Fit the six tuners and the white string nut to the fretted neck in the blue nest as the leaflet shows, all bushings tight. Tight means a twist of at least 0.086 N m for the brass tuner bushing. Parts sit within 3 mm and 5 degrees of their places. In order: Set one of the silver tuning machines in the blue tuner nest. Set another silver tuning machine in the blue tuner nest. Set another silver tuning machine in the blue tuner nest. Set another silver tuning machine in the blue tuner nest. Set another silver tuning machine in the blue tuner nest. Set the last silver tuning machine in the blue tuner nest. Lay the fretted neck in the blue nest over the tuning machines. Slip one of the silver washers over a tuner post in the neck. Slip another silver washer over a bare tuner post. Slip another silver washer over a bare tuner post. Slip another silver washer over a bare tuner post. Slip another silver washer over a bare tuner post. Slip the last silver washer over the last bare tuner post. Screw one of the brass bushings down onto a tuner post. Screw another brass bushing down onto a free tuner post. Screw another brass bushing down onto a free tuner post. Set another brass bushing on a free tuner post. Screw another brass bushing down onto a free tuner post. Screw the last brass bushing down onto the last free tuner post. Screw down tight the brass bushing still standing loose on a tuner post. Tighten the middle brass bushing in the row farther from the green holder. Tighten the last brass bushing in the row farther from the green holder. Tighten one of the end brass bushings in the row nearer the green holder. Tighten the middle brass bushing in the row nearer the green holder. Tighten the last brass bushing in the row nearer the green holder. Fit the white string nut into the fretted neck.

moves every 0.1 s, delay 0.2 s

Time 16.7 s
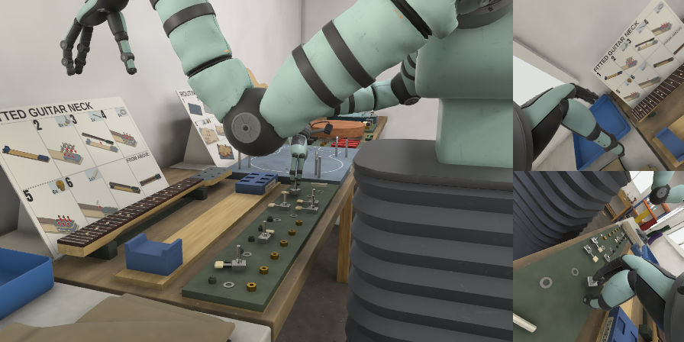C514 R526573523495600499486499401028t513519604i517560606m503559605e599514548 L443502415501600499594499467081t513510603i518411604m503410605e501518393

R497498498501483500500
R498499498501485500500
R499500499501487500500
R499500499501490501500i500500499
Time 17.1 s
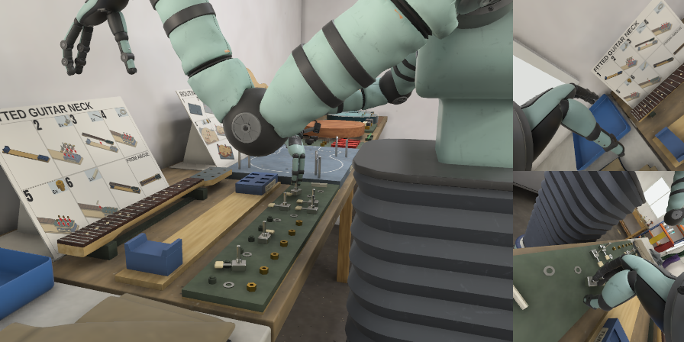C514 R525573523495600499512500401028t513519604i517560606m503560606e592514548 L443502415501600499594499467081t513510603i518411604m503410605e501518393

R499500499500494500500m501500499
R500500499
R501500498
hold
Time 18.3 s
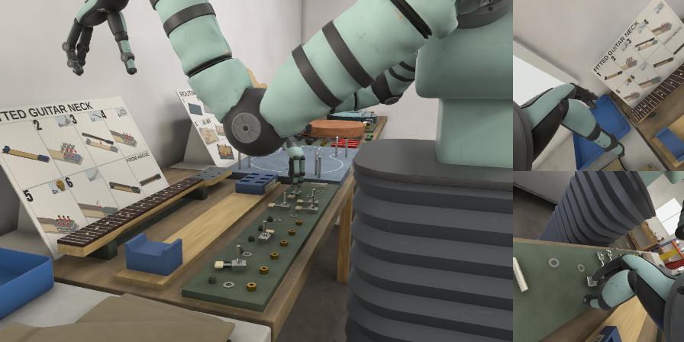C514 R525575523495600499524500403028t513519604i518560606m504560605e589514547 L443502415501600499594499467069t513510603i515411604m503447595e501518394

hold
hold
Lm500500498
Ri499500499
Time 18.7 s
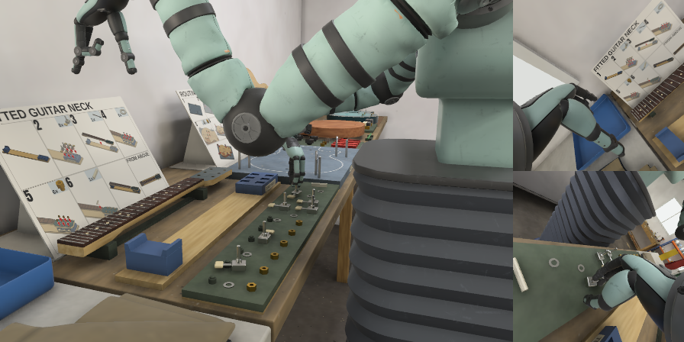C514 R525575523495600499524500403028t513519604i518560606m504559605e589514547 L443502415501600499594499467060t513510603i513411604m505464563e501518394

L502500500
Rm499500500 L505502503501500499500e500503495
L510505508503501498500t500498501i500502501e501506490
L515508514505502498500t500492502i500508502m500500499e503509486
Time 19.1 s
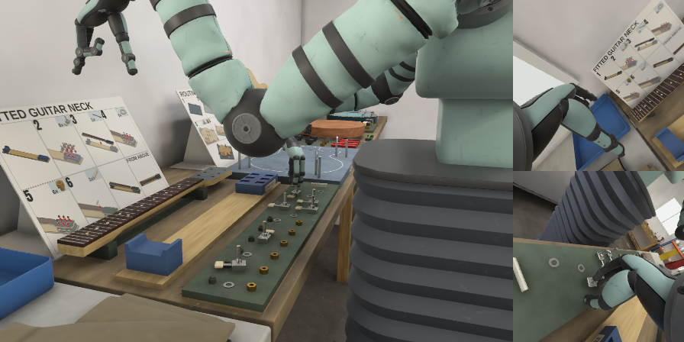C514 R525575523495600499524500403028t513519604i517559605m503559605e589514547 L444503416502600500594498467061t513511603i513411604m505463562e501519393

L520511520506502497500t500499500i500501500m500501500e504511482
Rm501500500 L524515524508502496500t500498500i500501500m500500501e505511478
L527517527509502495500i500501500m500500501e505510476
Ri500501501 L528518528509502495500t500495502i500507502m500500499e504508476
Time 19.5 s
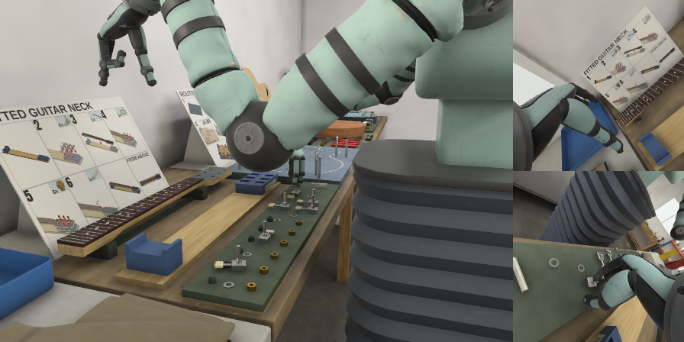C514 R525575523495600499524500403028t513519604i517559605m503559605e589514548 L452509425506599508593497465056t513508604i513415605m505464562e503524385

L528518528509503495500t500499501i500503501m500500499e508510485
Rm501500500 L528518528509503495500t500497500e511511493
L528518528509502495500t500498499i500501499m500500501e512511495
L527519529509502496500e515513499
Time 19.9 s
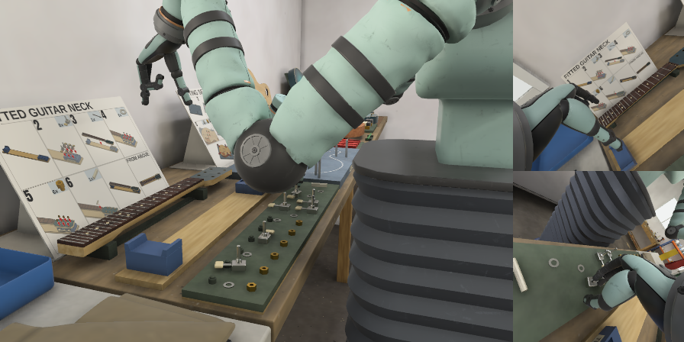C514 R525575523495600499524500403029t513519604i518560606m503560605e589514547 L464517439513597520592496461051t513504605i513419606m505464562e506528378

L526518529509503496500t500496500i500503500e515512500
Ri500499500 L527517529509503496500t500491501i500507501m500500499e510508495
L527518528509502496500t500497500i500502500m500500499e512508497
L527518528509502496500t500493500i500506500e512508497
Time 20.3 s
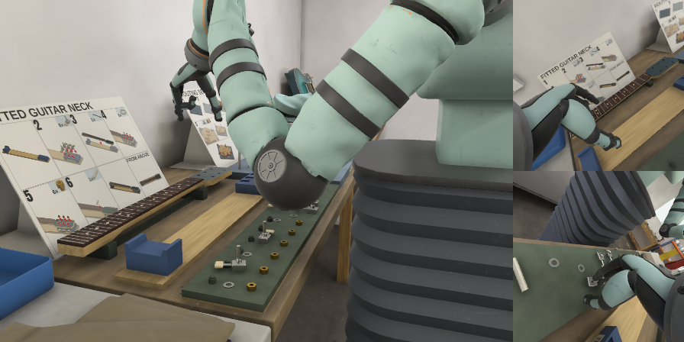C514 R525575523495600499524500403029t513519604i518560606m504560605e589514547 L476526453520593531590495457044t513500605i513422606m505464563e512533377

L527518528509502496500t500486500i500513500m500500498e510507497
L526517528509502496500t500499500i500501500m500500501e507505496
Ri500500499 L526517527509502496500t500499500i500501500m500500501e507505497
L526518528510502496500t500504499i500496499e506504498
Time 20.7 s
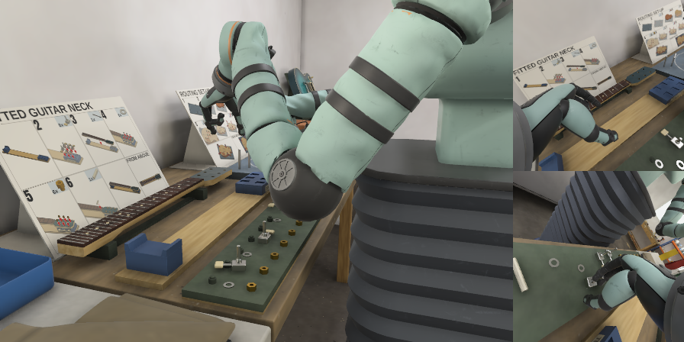C514 R525575523495600499524500403028t513519604i518559606m504560605e589514547 L488534466526587542589495454029t513489605i513432606m505464561e516535376

L526518528510502497500t500500499i500501500e506504500
Ri500501500 L527517527509502497500t500488499i500512499m500500498e504503502
L527518527509502497500t500498500i500503500m500499500e502501504
L525518527509501497500t500491500i500508499m500500499e499499505
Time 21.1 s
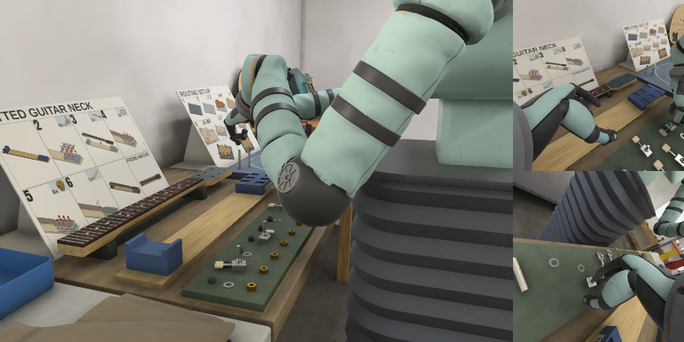C514 R525575523495600499524500403028t513519604i518559605m504560605e589514547 L500542480532579552587497451030t513490604i513432606m505464562e518537377

L522518525507501497500t500503500i500497500m500500501e503501509
L519518523505501498500e510504512
Ri499501501 L516517520504501499500t500503500
Rm499500500 L513517517
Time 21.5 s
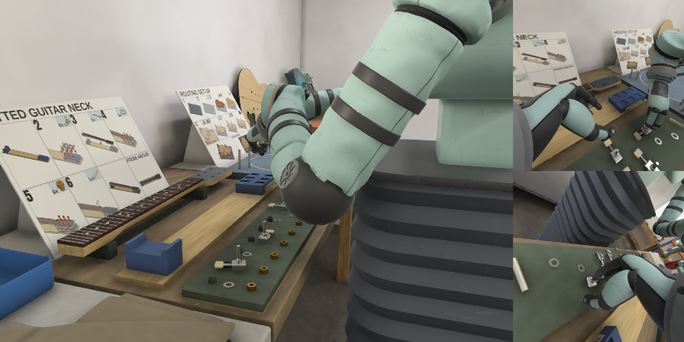C514 R525575523495600499524500403028t513519604i518559605m504560605e589514547 L510551492536572559586498449025t513487604i513435605m505463562e521538381

L511518515
L510517515
Rm500499500 L510517515
L510517514
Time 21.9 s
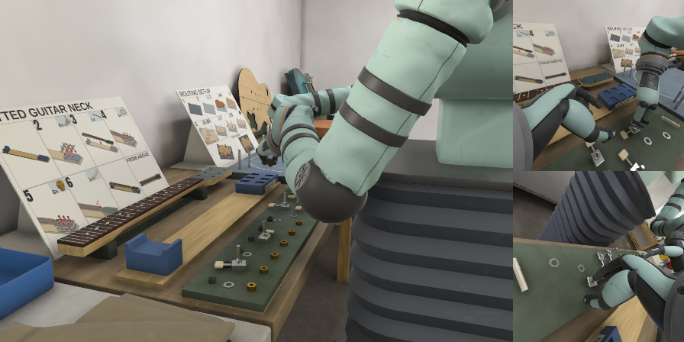C514 R525575523495600499524500403029t513519604i518560606m503560605e589514547 L515559500537571560586499449027t513488604i513433605m505463562e525539387

Ri500499499 L510517514t500499500i500501500
Rm501499499 L510517515e505498515
L510515514e499495515
L509513512e496494514
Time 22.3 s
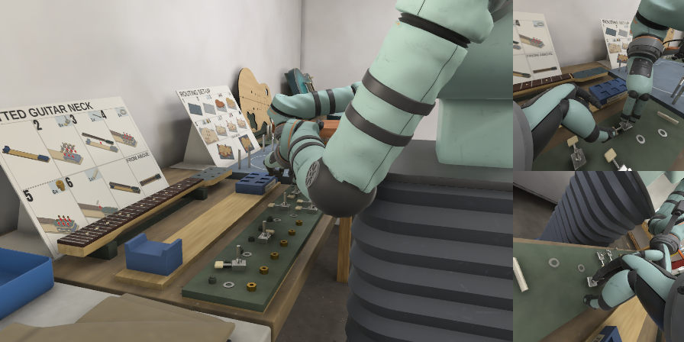C514 R525575523495600499524500403028t513519604i518559605m503559605e589514547 L519568507537571560586499449027t513488604i513434605m505463562e529539393

Rm501500500 L506510509e496494511
L504506505e496495508
L502502502e497496505
Le498498502
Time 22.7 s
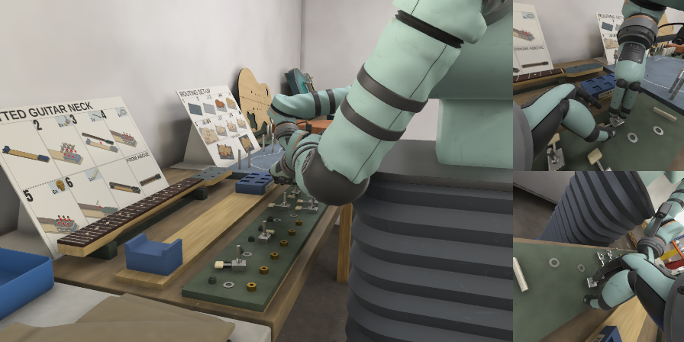C514 R525575523495600499524500403028t513519604i518559605m504559605e589514547 L522573512537571560586499449026t513487604i513434605m505463562e527537398

Ri500501501m500501500
hold
hold
Ri499500500
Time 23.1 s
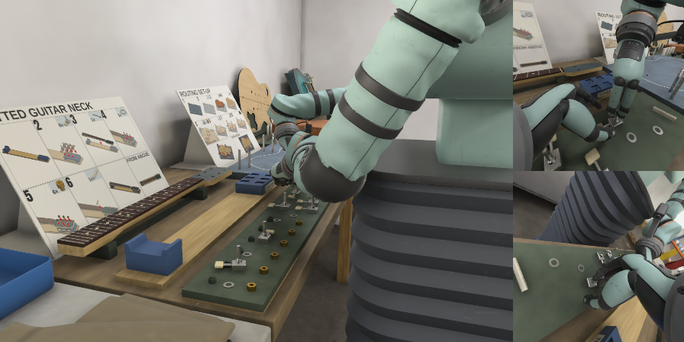C514 R525575523495600499524500403029t513519604i518560606m504560605e589514547 L522574512537571560586499449026t513487604i513434605m505463562e527536398

Rm500500501
Rm500499501 L501497498
hold
L501498498
